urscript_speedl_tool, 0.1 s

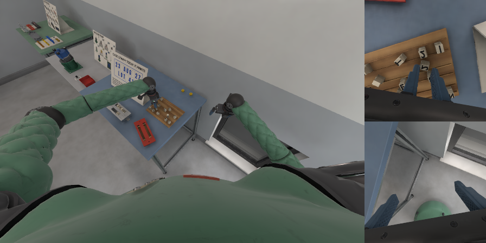R 255 692 481, -11 96 27, 99 14 -8, 110. L -210 737 604, 0 100 0, -34 0 94, 22. Base. Camera 798, 0 85 52, 100 0 0

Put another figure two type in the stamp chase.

speedl(in_tool([0.000, 0.000, 0.000, 0.00, 0.00, 0.00]), a=5) # right
rq_move(0) # right
speedl(in_tool([0.008, 0.002, 0.058, 0.00, 0.00, -0.04]), a=5) # left
rq_move(204) # left
set_base([0.000, 0.000, 0.00])
